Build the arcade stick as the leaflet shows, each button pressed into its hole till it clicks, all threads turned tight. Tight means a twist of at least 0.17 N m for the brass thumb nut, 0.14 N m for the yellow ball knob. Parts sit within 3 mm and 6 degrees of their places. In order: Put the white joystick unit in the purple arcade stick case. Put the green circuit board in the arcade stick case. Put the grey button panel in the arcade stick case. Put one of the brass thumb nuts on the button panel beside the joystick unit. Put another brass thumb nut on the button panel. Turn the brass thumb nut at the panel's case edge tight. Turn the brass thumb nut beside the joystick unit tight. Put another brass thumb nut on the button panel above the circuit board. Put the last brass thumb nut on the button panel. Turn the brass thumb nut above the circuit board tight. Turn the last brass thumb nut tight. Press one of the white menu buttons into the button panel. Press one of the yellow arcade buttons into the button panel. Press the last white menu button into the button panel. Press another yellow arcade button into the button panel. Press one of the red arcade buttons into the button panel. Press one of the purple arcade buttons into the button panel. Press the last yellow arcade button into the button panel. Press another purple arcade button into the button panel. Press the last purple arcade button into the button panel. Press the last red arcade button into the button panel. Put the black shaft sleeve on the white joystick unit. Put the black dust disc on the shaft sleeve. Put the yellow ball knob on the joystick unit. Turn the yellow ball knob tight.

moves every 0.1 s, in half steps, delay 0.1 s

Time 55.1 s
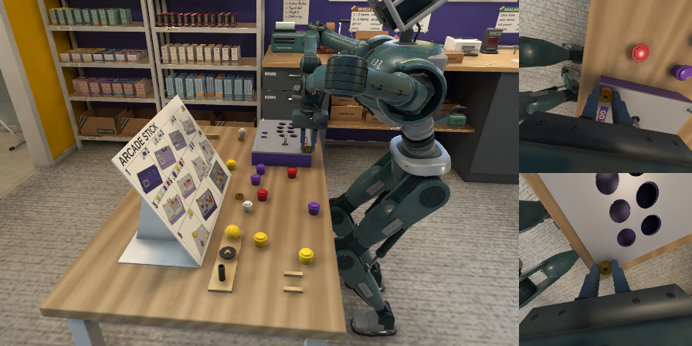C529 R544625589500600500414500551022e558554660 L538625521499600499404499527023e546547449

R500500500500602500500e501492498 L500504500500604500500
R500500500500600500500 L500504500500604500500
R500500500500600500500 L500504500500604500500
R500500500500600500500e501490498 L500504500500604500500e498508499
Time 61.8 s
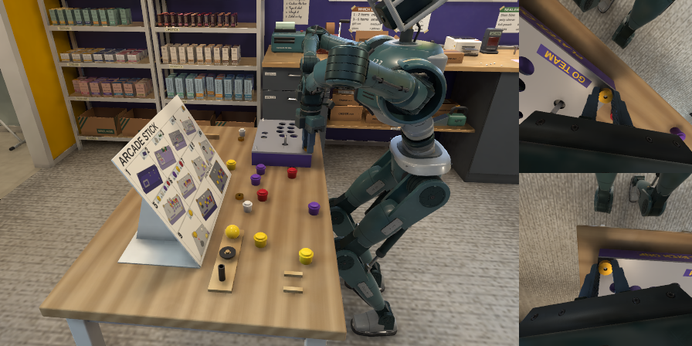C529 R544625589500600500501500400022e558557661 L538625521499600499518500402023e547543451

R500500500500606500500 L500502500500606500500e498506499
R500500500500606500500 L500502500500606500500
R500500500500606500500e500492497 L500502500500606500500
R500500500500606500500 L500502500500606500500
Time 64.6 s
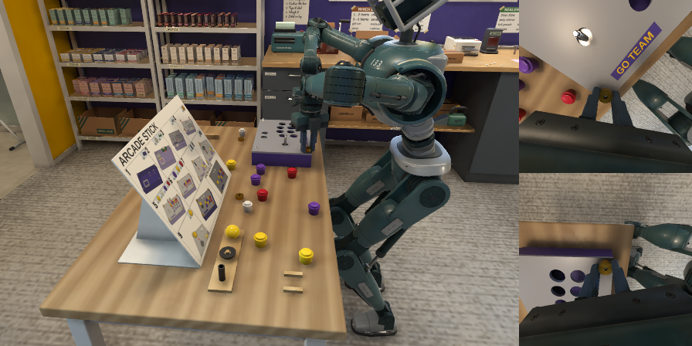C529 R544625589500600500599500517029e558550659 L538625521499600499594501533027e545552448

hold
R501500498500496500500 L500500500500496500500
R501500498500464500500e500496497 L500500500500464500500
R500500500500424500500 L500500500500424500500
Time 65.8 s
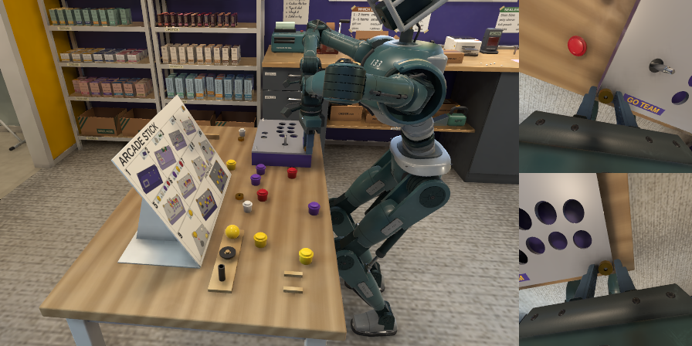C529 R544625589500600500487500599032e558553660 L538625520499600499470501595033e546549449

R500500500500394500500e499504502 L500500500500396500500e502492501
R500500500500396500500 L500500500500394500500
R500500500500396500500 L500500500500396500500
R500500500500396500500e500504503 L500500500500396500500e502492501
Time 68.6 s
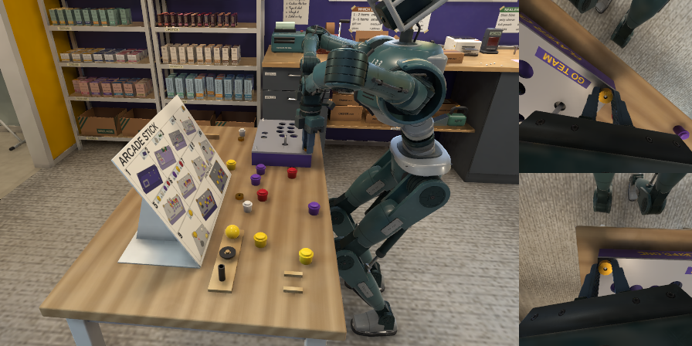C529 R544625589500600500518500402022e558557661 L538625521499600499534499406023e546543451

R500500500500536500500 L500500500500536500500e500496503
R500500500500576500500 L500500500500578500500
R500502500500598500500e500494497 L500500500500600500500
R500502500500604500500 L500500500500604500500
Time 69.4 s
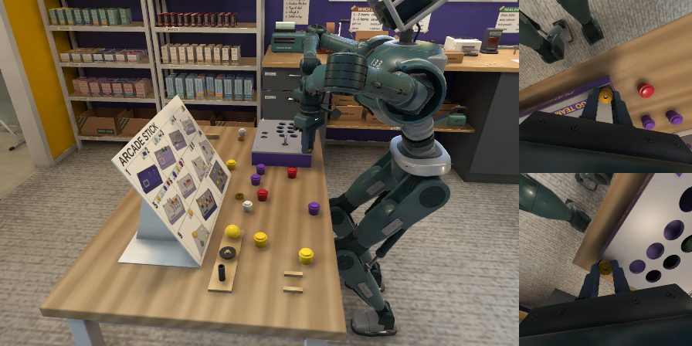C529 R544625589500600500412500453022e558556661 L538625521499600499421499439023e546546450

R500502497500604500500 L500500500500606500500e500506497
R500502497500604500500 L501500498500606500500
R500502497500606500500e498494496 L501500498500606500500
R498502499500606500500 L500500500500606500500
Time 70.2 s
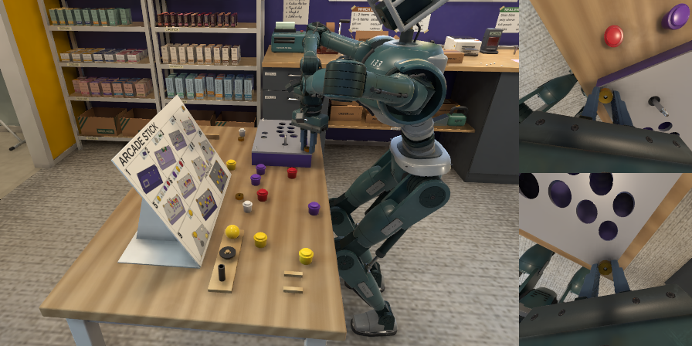C529 R544625589500600500453500588022e558553660 L538626521499600499439500579023e546549449

R498502499500604500500 L498502499500606500500
R498502499500606500500e500492497 L498502499500606500500e500506497
R498502499500606500500 L498502499500606500500
R498502499500606500500 L498502499500606500500
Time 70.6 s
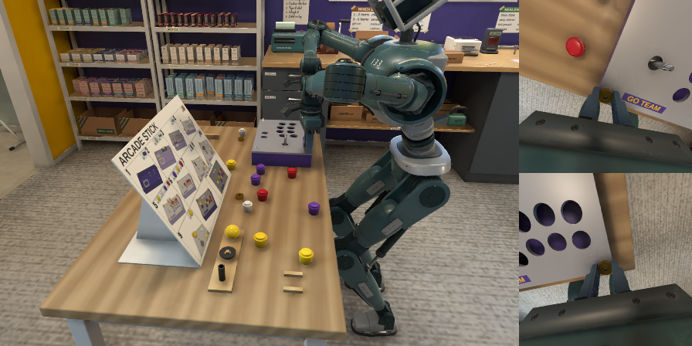C529 R544625589500600500528500596022e558552660 L538626521499600499513501599023e545550448

R497502500500606500500 L498502499500606500500e501504498
R497502500500606500500e501490496 L498502499500606500500
R497502500500604500500 L498502499500606500500
R499502502500602500500 L500502500500602500500
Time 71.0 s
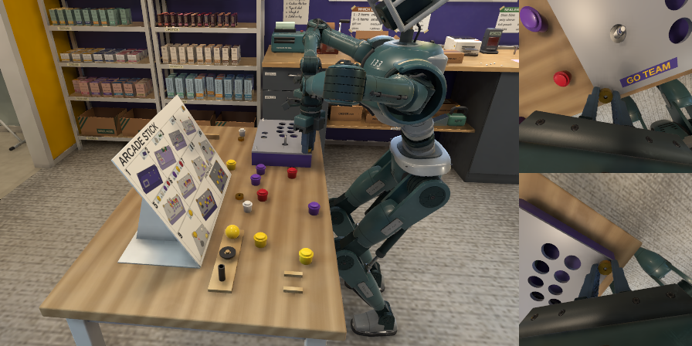C529 R544625588500600500588500548022e558550659 L538626521499600499580501561023e545551448

R499502502500570500500 L500502500500570500500
R499502502500530500500 L500502500500528500500
L500502500500506500500
hold
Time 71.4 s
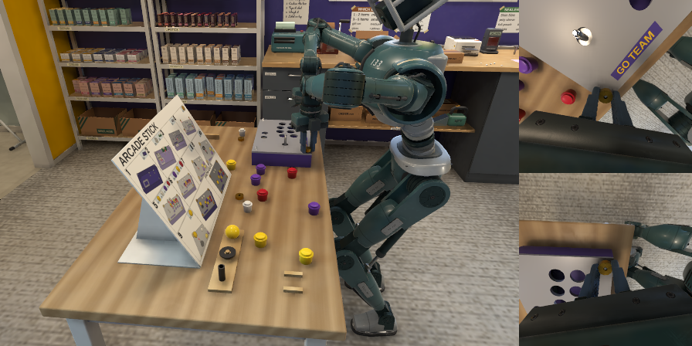C529 R544625588500600500598500518022e558550659 L538626521499600499594501533023e545552448

hold
R499502502500498500510 L500502500500498500510
hold
hold
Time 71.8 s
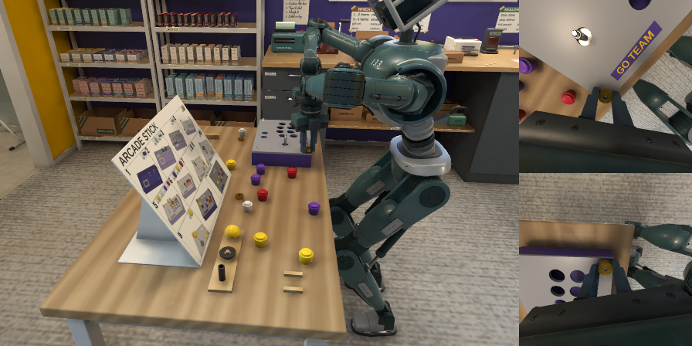C529 R544625589500600500598500518032e558550659 L538626521499600499594501533033e545553448

R500500500500500500500
R501500498500498500500 L500498500500498500500
R501500498500464500500 L500500500500466500500e502492501
R500500500500424500500e500500500 L500500500500424500500
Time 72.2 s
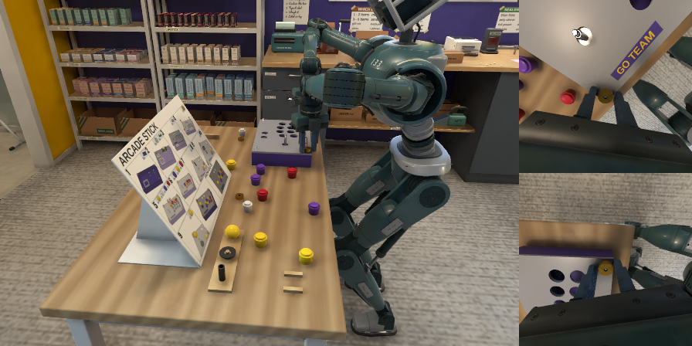C529 R544625588500600500596500528032e558550659 L538626520499600499591501542033e545552448

R500500500500402500500 L500500500500402500500
R500500500500396500500 L500500500500396500500
R500500500500396500500 L500500500500396500500e500494503
R499500502500396500500 L500500500500396500500
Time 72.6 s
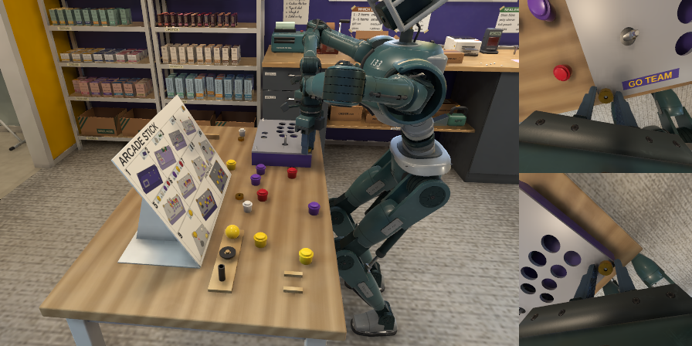C529 R544625589500600500551500586032e558552660 L538626520499600499537501593033e545551448

R500500500500396500500e498504499 L500500500500396500500
R500500500500396500500 L500500500500394500500
R500500500499396502500 L500500500500394500500e500492503
R500500500499396502500 L500500500500396500500
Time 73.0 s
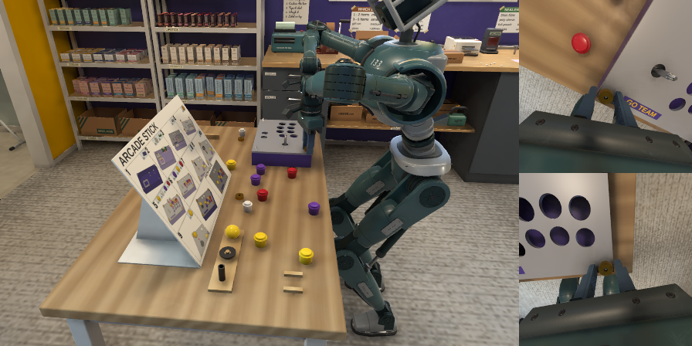C529 R544625589500600500477500597032e558553660 L538626520499600499461501592033e545550449

R500500500500394500500e500502500 L499500502500396500500
R500500500500394500500 L499500502500396500500e500490503
R500500500500396500500 L500500500500396500500
R500500500500396500500 L500500500500396500500
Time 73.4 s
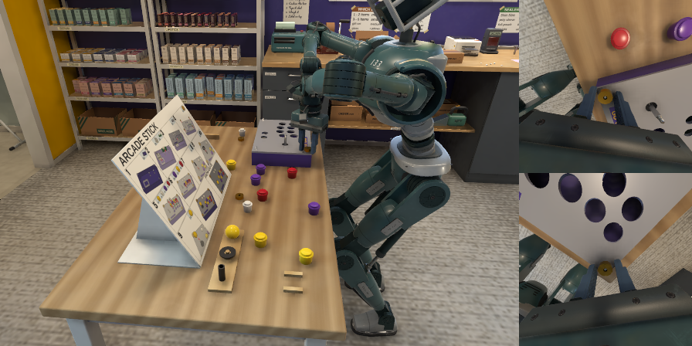C529 R544625589500600500415500552032e558554660 L538626521499600499408500539033e546548449

R500500500500396500500 L501500498500396500500e503492500
R500500500500396500500 L500500500500396500500
R500500500500396500500e498502496 L502500501500396500500
R500500500500396500500 L500500500500396500500
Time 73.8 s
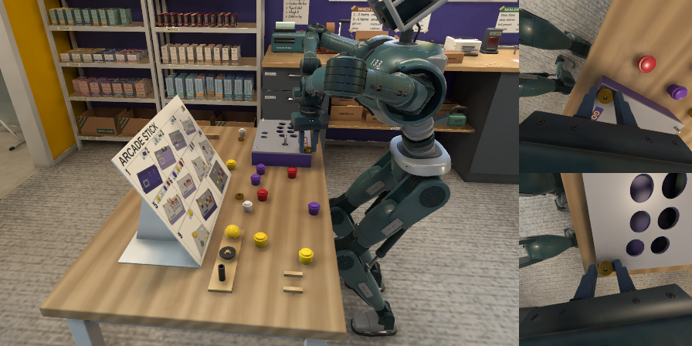C529 R544625589500600500402500478032e558555661 L538626521500600499407499463033e546547450

R500500500500396500500 L500500500500396500500e502490504
R500500500500396500500 L500500500500396500500
R500500500500396500500e500502503 L500500500500396500500
R500500500500396500500 L500500500500396500500
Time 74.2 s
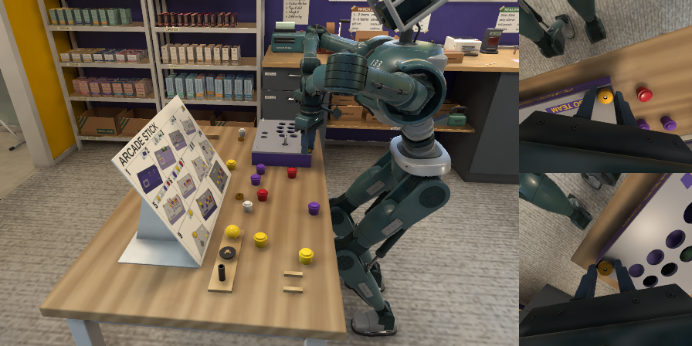C529 R544625589500600500446500416032e558557661 L538626521499600500460499408033e546545450

R500500500500396500500 L500500500500396500500e501488506
R500500500500398500500 L500500500500398500500
R500500500500426500500 L500500500500426500500
R500500500500462500500 L500500500500462500500
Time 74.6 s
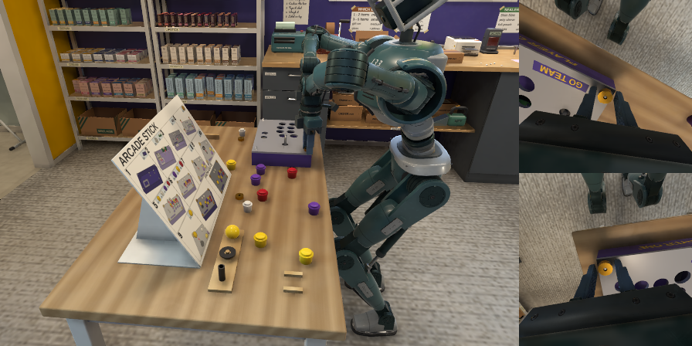C529 R544625589500600500512500401032e558558661 L538626520499600500527500404033e546543451

R500500500500486500500 L500500500500486500500
hold
hold
R500500500500500500468 L500500500500500500468
hold
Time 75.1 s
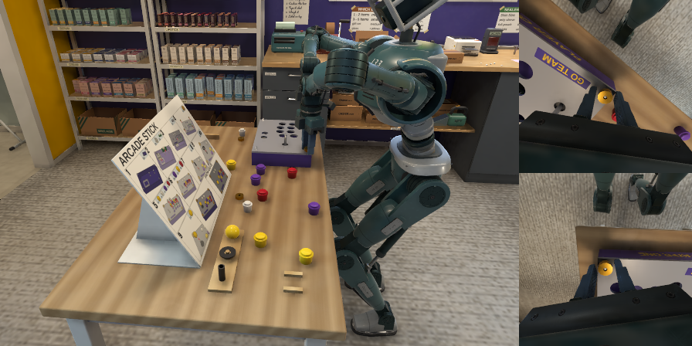C529 R544625589500600500518500402032e558558661 L538626520499600500533500406033e546543451

hold
hold
R500500500500504500500 L500500500498504499500
R500500500500534500500e499492494 L500500500498532499500
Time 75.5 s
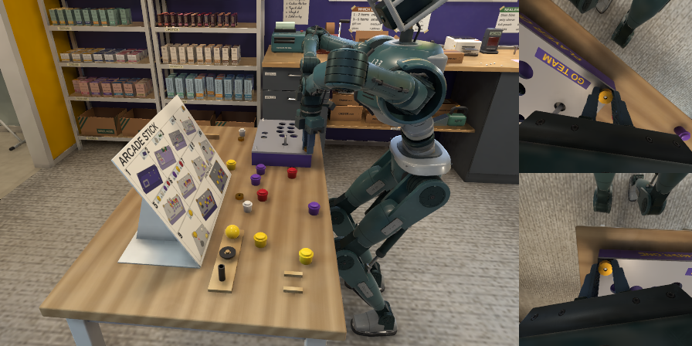C529 R544625589500600500518500402022e558558661 L538626521499600500533500406023e546543451

R500500500500574500500 L500500500500570500500
R500500500500596500500 L500500500500590500500e500504497
R500500500500600500500 L500500500500594500500
R500500500500600500500 L500500500500594500500
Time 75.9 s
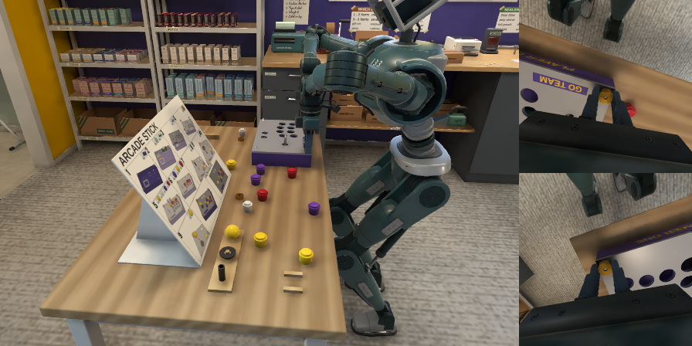C529 R544625589500600500464500407022e558557661 L538626521499600499483499402023e546545451

R500500500500600500500e500492497 L500500500500596500500e500506497
R500500500500602500500 L500500500500596500500
R500500500500602500500 L500500500502596501500
R500500500500600500500 L500500500502594501500e501506496
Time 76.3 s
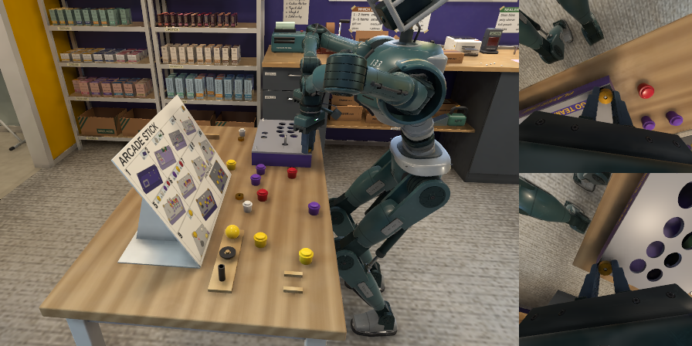C529 R544625589500600500410500456022e558556661 L538626521499600499423499437023e546547450

R498500499500600500500 L500500500500594500500
R498502499500602500500e500490500 L500500500500596500500
R498502499500602500500 L500500500500596500500
R498502499500600500500 L500500500500594500500e500502500
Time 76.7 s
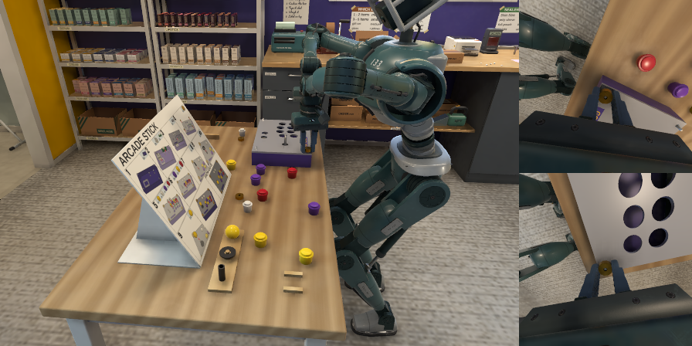C529 R544625589500600500404500529022e558554660 L538626521499600499400499503023e546548449

R498502499500600500500 L500500500500594500500
R498502499500600500500e500492500 L500500500500596500500
R498502499500602500500 L500500500500596500500
R498502499500602500500 L500500500500596500500
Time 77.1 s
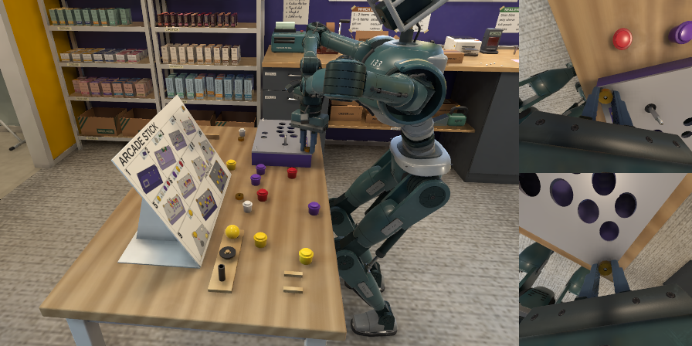C529 R544625589500600500449500586022e558553660 L538626521499600499426500567023e545549449

R498502499500600500500 L500500500500594500500e500500500
R498502499500586500500 L500500500500582500500
R498502499500568500500e500492497 L500500500500566500500
R498502499500558500500 L500500500500558500500
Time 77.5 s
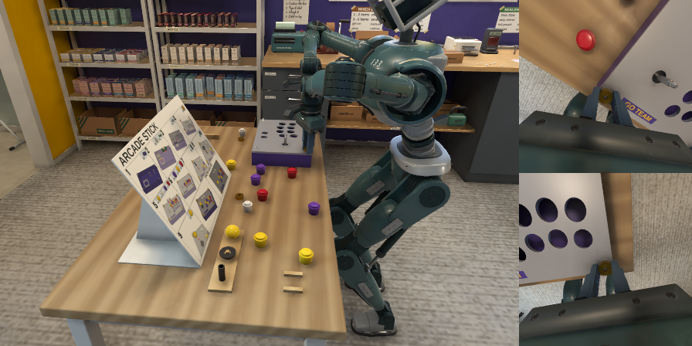C529 R544625589500600500515500599022e558552660 L538626521499600499480501598023e545550449

R498502499500556500500 L500500500500556500500
R498502499500538500500 L500500500500538500500
hold
hold
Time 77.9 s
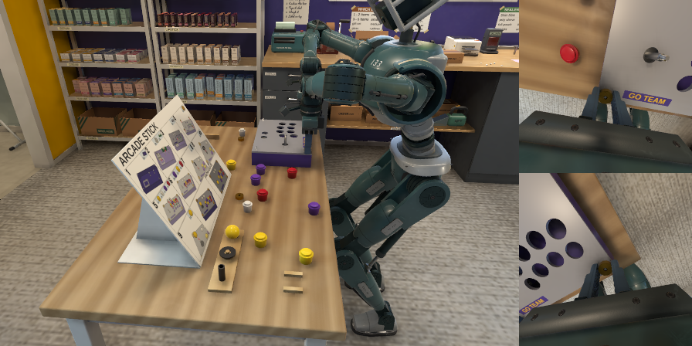C529 R544625589500600500546500589022e558552660 L538626521499600499513501599023e545551449

R500502500500516500500 L500500500500518500500
R500502500500532500500 L500500500500536500500
R498502499500538500500 L500500500500542500500e500498500
R498502499500536500500 L500500500500538500500
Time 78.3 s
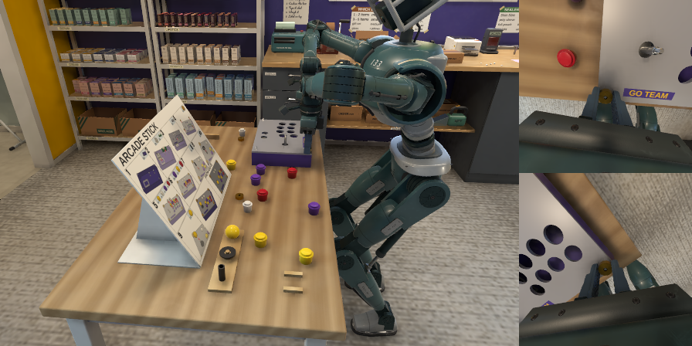C529 R544625589500600500559500581022e558552660 L538626521499600499529501596023e545551449

R500502500500522500500 L500500500500524500500
hold
hold
R500502500500514500500 L500500500500520500500
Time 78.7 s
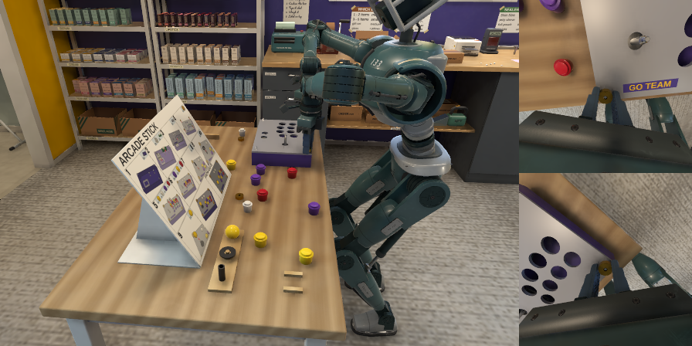C529 R544625589500600500568500573022e558552660 L538626521499600499543501590023e545551449

R500502500500526500500 L500500500500536500500
R500500500500520500500 L500500500500528500500
hold
hold
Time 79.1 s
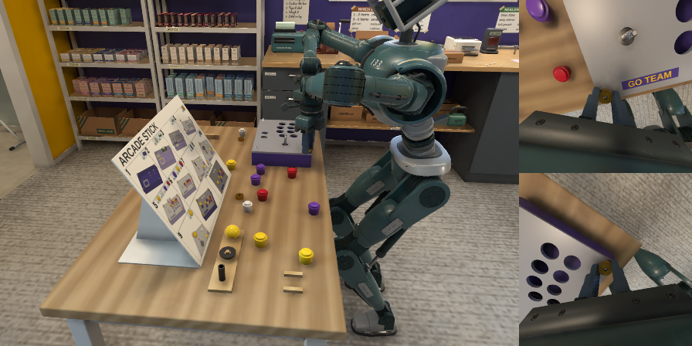C529 R544625589500600500576500565022e558552660 L538626521499600499557501582023e545552448

R500500500500502500511 L500500500500502500511
hold
hold
hold
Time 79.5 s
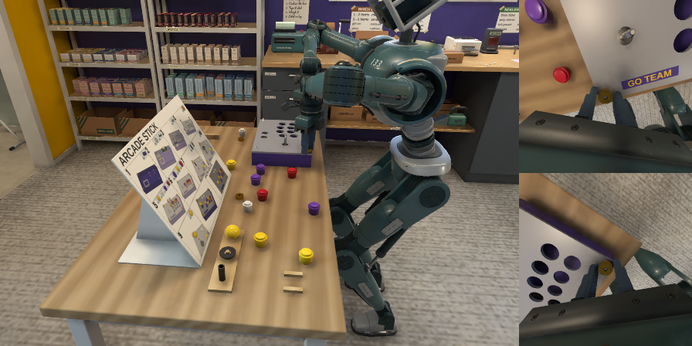C529 R544625589500600500577500564033e558552660 L538626521499600499558501581034e545552448

hold
hold
R500486500500496500500e504484498 L498484499500496500500
R497472500500488500500e507480501 L495468493500488500500
R490470497500468500500 L476462476500468500500
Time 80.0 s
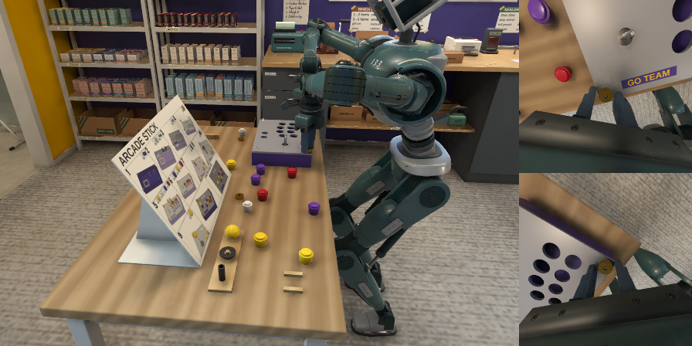C529 R544623589500600500574500567033e559549660 L537622520499600499555501584034e546550448

R477476494500450500505 L454468458500452500506
R455480490500440500500 L435480441500452500500e536498464
R434484486500436500500 L425490431500458500500
R418490481500438500500 L422496428500460500500
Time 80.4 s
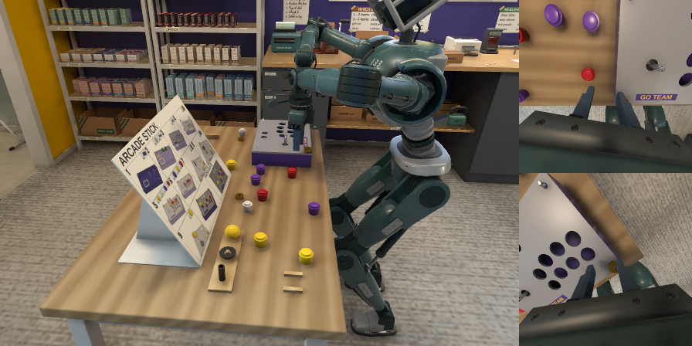C529 R535618587500600500541500591038e556549657 L525617509499600500524501597040e554550440

R405496479500440500500 L420500427500460500500
R406498480499438502500 L420502427500458500500
R411500481499436502500 L420504427500458500500
R409502479500436503500 L422506428499460502500
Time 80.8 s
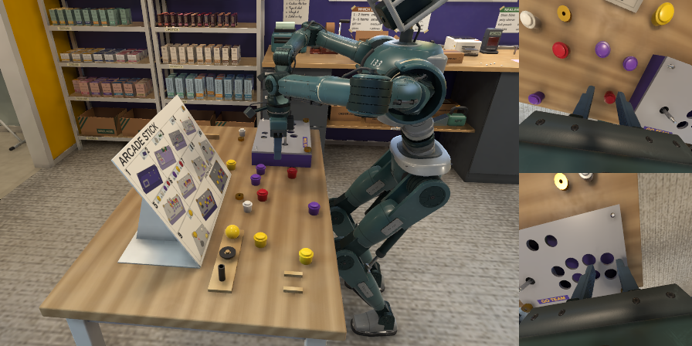C529 R515617582500600500496500600038e549553648 L508617493500600500493500600040e557554436

R403504477500438503500 L422508428499462502500e493502505
R405508479502438501500 L422516428497458500500
R411512481500436500500 L424522432499452502500
R420516482499434502500 L436538439500444500500
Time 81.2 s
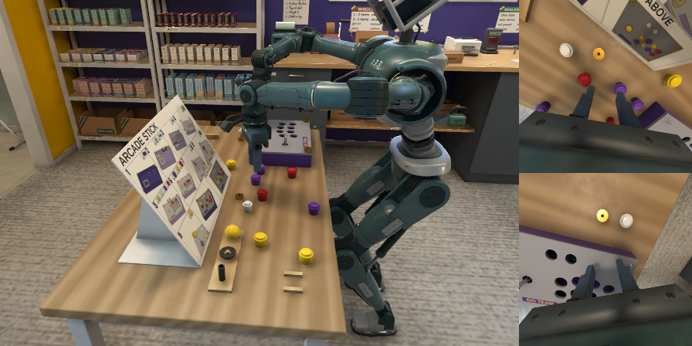C529 R495619578501600500451500587038e542558635 L491620477500600500462500592040e554555438

R431520484499434502500 L449548452500442500500
R444526487500434503500 L468544472499454502500
R455530490500434503500 L487534490499468502500
R467532494500436503500 L497520500499482502500
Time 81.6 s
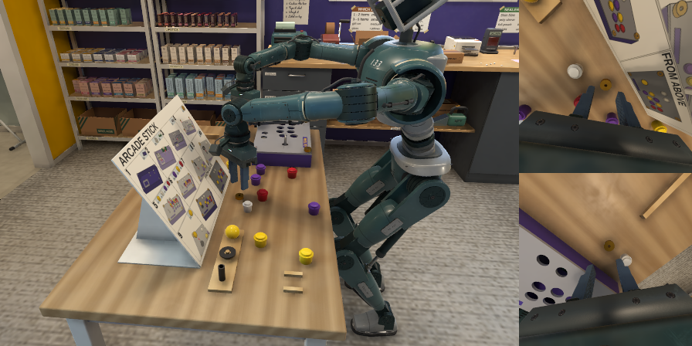C529 R483624575500600500416500554038e538563624 L484629470500600500433500574040e551559440

R478532495499440502500 L499510502499492502500
R487528497499454502500
R494522501499468502500 L500500500500500500500
R498512499500482500500
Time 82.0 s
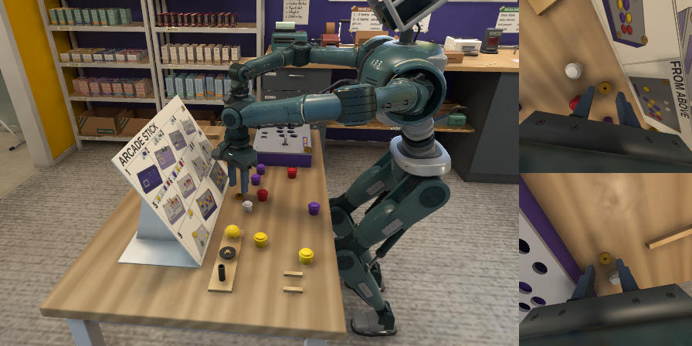C529 R480630574500600500402500522038e538568621 L483631471500600500430500571040e551559440

R500506500 L500500500
R500502500500498500500
hold
hold
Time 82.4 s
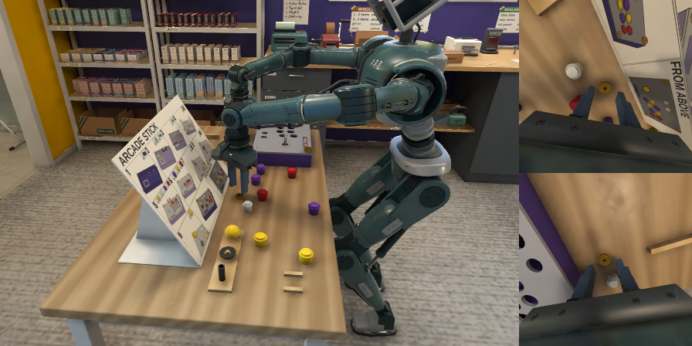C529 R479631574500600500402500518038e538568621 L483631471500600500430500571040e551559440

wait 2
R501516498 L500516500
R502534497502500501500 L501532498
R502542497 L501538498
R501534498 L500534500e493506505
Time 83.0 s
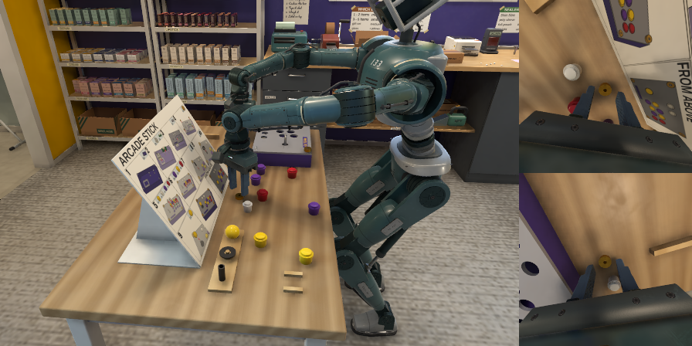C529 R480635574500600500402499518038e538571621 L484635470500600500430500572040e550561440

R500520500 L502520501
L500506500
hold
R500500500500500500462 L500500500500498500461
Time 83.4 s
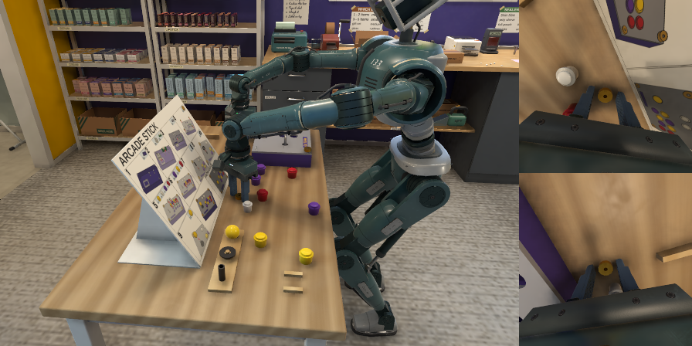C529 R480639574499600500402499518038e538572620 L484639470500600500430500572040e550561441

hold
L500500500500500500500
hold
hold
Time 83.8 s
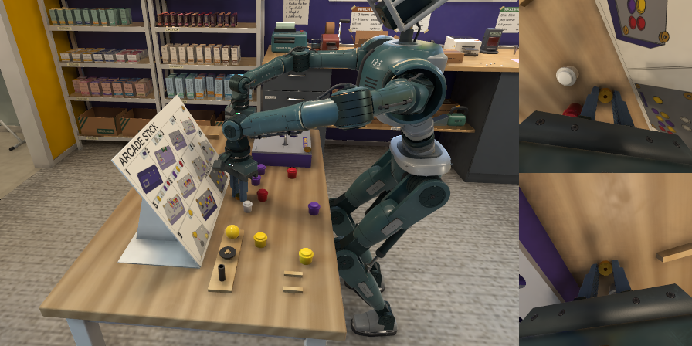C529 R480639574499600500402499518024e538572620 L484639470500600500430500571024e550562441

hold
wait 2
R500484500500496500500 L500484500500496500500
R500466500500486500500 L500466500500486500500
R503452502500466500500 L501452506500466500500
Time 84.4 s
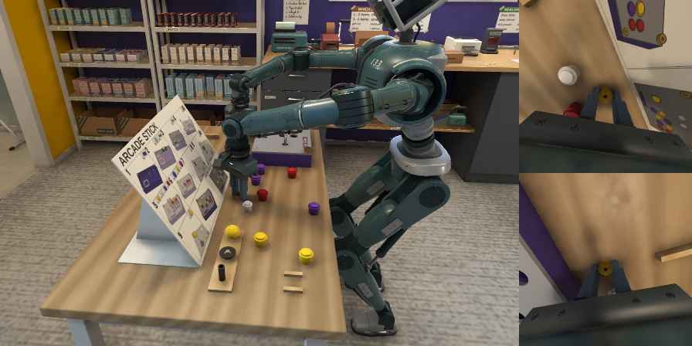C529 R480637574499600500401499516024e538572621 L483636470500600500428500569024e550561441

R508450506500448500500 L503450512500448500500
R513450513500438500500 L505452522500436500500
R519456518501434498500 L507454533500432500500
R525460523501432498500e510472539 L508460545500432500500e493472515
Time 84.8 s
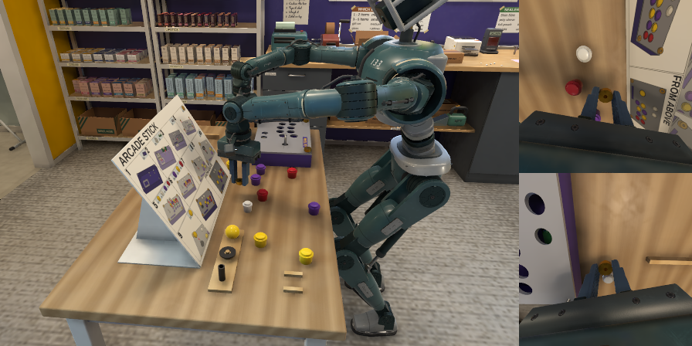C529 R483625576499600500404499470024e539565626 L485625475499600500405500530024e551556441

R533466529498432499500e516474548 L511466554500432500500e491470518
R541470535498434499500 L514472567500432500500
R546476539501434498500 L517476575501432498500
R551484545501434498500 L519482586501430498500
